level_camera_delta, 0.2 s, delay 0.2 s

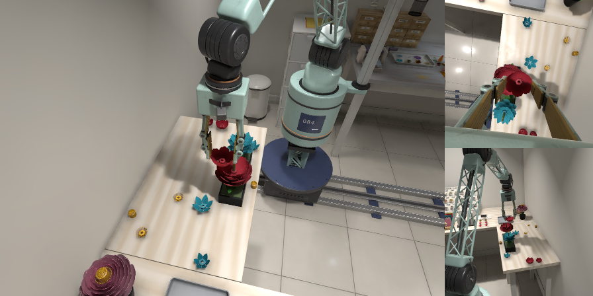R -2 563 551, -2 100 -1, -98 -1 21, 70. Base. Camera 788, 0 70 71, 100 0 0

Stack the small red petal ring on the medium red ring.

R536503511500501498495 B500500500
